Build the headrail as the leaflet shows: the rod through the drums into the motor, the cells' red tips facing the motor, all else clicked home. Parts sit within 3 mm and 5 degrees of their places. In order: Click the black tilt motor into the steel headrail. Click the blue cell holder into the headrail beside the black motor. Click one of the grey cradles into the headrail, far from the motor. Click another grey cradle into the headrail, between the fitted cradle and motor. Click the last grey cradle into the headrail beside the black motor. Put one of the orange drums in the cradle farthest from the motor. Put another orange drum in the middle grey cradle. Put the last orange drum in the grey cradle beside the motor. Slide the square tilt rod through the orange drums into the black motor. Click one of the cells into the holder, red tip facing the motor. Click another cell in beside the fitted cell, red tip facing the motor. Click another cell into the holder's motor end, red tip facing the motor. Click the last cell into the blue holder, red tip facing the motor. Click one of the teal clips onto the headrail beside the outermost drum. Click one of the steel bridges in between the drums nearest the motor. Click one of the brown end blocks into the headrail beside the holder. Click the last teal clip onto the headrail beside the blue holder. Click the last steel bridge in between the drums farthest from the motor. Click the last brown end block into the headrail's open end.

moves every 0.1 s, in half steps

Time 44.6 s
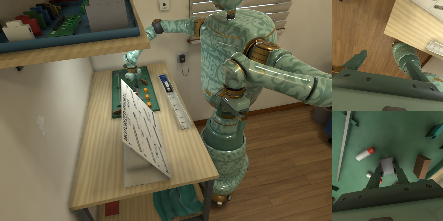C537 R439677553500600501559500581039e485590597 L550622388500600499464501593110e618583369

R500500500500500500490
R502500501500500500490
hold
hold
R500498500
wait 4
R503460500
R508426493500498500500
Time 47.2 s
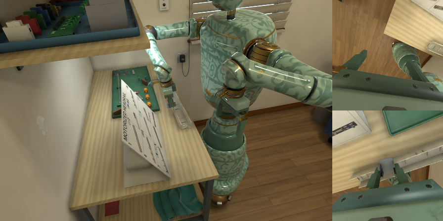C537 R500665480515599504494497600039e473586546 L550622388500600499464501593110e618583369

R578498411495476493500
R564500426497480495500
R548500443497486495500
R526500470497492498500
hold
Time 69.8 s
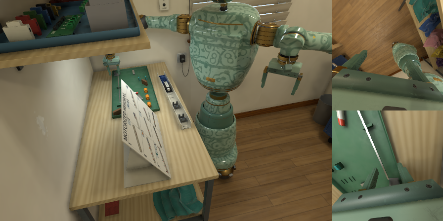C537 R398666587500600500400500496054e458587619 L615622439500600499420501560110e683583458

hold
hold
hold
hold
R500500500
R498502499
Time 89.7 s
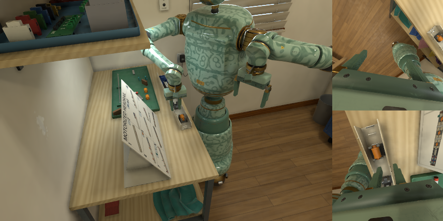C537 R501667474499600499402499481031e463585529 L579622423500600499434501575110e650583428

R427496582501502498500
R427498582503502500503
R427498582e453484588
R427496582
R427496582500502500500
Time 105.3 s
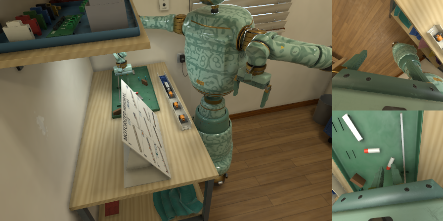C537 R421666549500600501403500477022e449584609 L579622423500600499434501575110e650583428

R408498529
R433498520
R464498510
hold
R498500499
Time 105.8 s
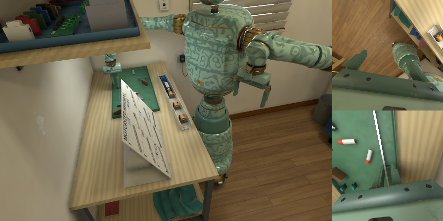C537 R406665554500600500403500476019e448586607 L579622423500600499434501575110e650583428

R500500500
hold
hold
R508520499500504500500
R515542497501508498500
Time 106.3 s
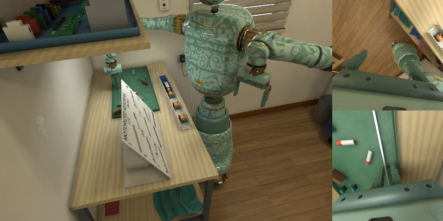C537 R407669554500600500402500478019e448586606 L579622423500600499434501575110e650583428

R515550497501510498500e496510486
R512546497500508500500
R508538496500504500500
R503534500
R500522500
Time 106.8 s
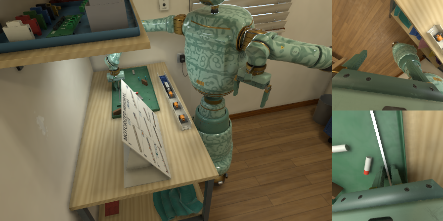C537 R409680553500600501401500483018e446590603 L579622423500600499434501575110e650583428

R502508501
R502506501
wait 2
R502502501
R500500500500500497481
hold
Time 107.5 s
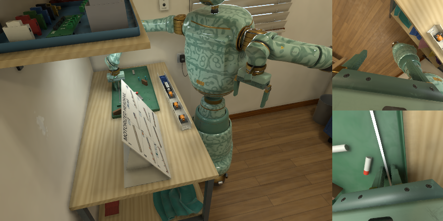C537 R409680553500600501401500483017e447590603 L579622423500600499434501575110e650583428

R503500500
hold
hold
hold
R502462501500500500500
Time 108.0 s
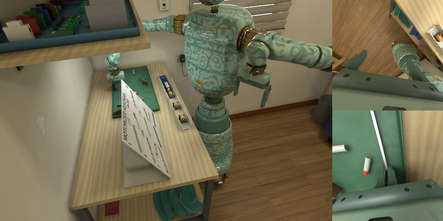C537 R409680553500600501401501483004e447590603 L579622423500600499434501575110e650583428

R508430499
R542434492500496500500
R578458483502492501500
R600480477502490501500
R608494474500490500500e504490511
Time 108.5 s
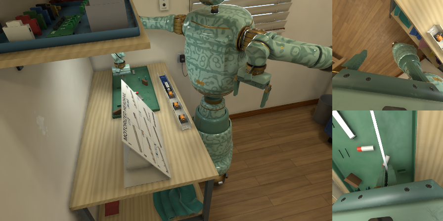C537 R423667549499600501402499478004e449585610 L579622423500600499434501575110e650583428

R612498472498490499500
R614498473500490497500
R615498474500488497500
R612498472498488499500
R610500465500490500500
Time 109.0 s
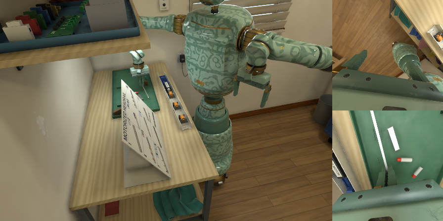C537 R454667541499600500405499469004e448585607 L579622423500600499434501575110e650583428

R608500458501490498500e477492426
R604500450500488497500
R599500443498488499500
R594500437500488500500
R590498431500488500500
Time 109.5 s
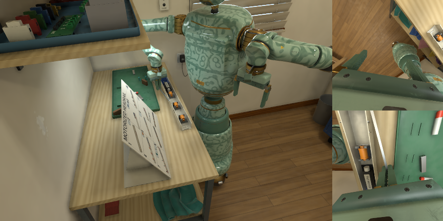C537 R481668526499600501409499459004e443584579 L579622423500600499434501575110e650583428

R590498429498490499500
R590500429498490499500
R590500429498490499500
R588500432498490499500
R572498445498490499500
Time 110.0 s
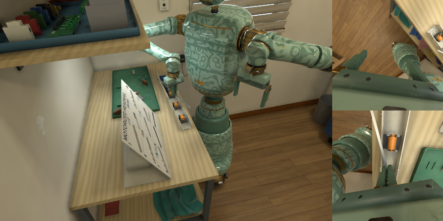C537 R505668506499600500413500451004e452586545 L579622423500600499434501575110e650583428

R552498457
R527498476498496499500
hold
hold
hold
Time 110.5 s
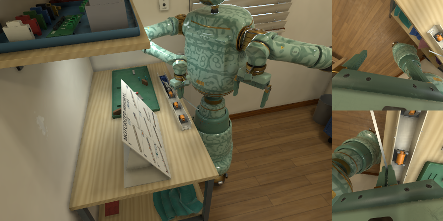C537 R512668500500600500415500447004e457586537 L579622423500600499434501575110e650583428

B500501500
B502507496
B504518488
R502500497 B507529481
B509539475
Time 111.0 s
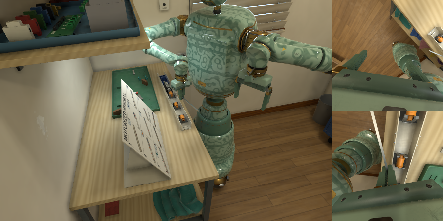C537 R514668496500600499413500450004e460586534 L578622416500600499436501577110e649583419

R501498498502500501500 B511546470
R500498500 B512549468
B512548469
R500500500 B511544472
B509537477
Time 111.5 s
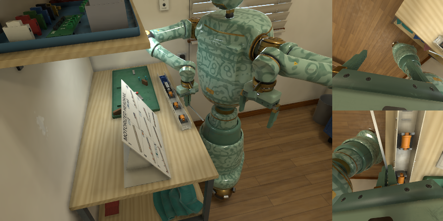C537 R520668479499600500408500460004e471586523 L576622393500600499446501584110e646583388

B506526484
B503513492
B503507495
B507512491
B513523483
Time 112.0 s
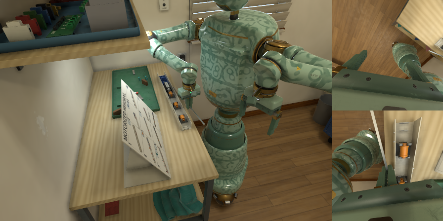C537 R521668474499600500407499464004e474586519 L573621385500600499449501586110e643583376

B518533477
B522539472
B525542469
B526543469
B524541471
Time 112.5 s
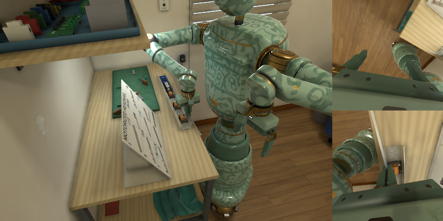C537 R518668456499600500403499474004e476586507 L560622363500600499459501591110e629583347

B520535475
B515527481
B509516488
hold
hold
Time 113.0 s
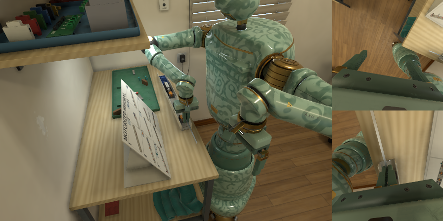C537 R515668446500600500402500480004e476586500 L551622350500600499464501593110e619583331

hold
hold
hold
hold
hold
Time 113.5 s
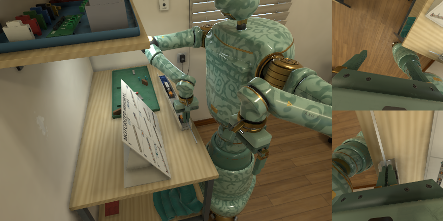C537 R515668446500600500402500480004e476586500 L551622351500600499464501593110e619583331

R513500454
R525502407
R530502388500502500500
R530502388497502500500
R530500391
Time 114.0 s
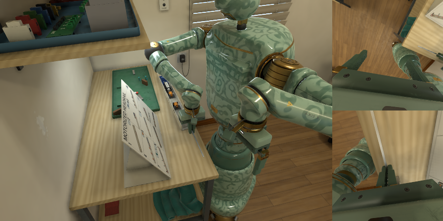C537 R520669424499600501402500481004e484588480 L551622351500600499464501593110e619583331

R529502393
R525512407497502500500
R520522429
R510526465
R502524494
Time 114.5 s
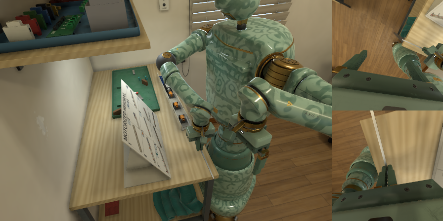C537 R526673403499600500402499482004e497595464 L551622351500600499464501593110e619583331

R497514513497500500500
R495506522
R494500523
R496498525
R494498526
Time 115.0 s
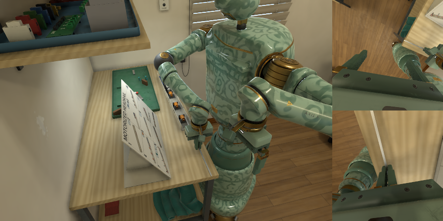C537 R525675409499600499402499482004e493595468 L551622351500600499464501593110e619583332

R494500523
R496500515
hold
hold
hold
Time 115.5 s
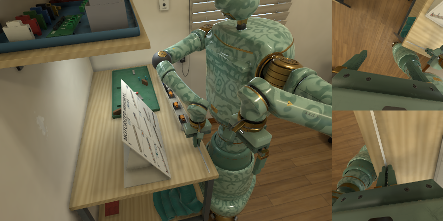C537 R524675412499600499402499482004e492594470 L551622351500600499464501593110e619583332

R492498532
R484498564
R483498576
R483500576
R484500572e468500559
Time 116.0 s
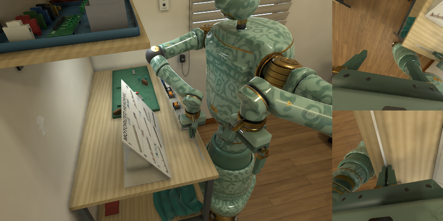C537 R520675428499600498402499482004e484592481 L551622351500600499464501593110e619583332

R485500567e474500556
R488500554
R491498537
R495498529
R494500526
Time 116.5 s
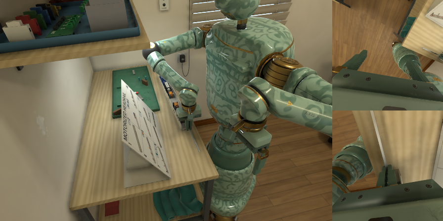C537 R517675440499600499402499482004e479591493 L551622351500600499464501593110e619583332

R496500517
hold
hold
hold
hold
